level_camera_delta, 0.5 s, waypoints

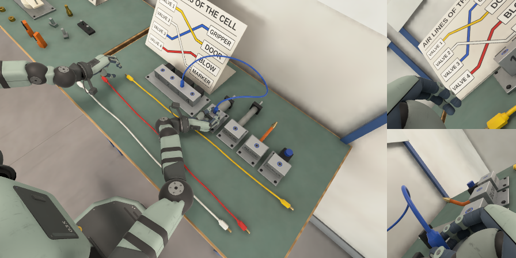R 128 677 421, 66 5 75, 75 -1 -66, 9, tips 19 29 104, 21 50 106, 6 50 105, -9 36 47. L -272 665 594, 38 85 36, -46 51 -72, 30, tips 13 -18 105, 20 -61 105, 6 -61 105, -8 -34 56. Base. Camera 738, 6 89 45, 100 -7 0

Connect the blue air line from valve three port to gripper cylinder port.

R495515503499499501491t499535480i495479490m498482490r500500500 L501501502500500500501t500501500i500500499m500499501r500500500 B500500500
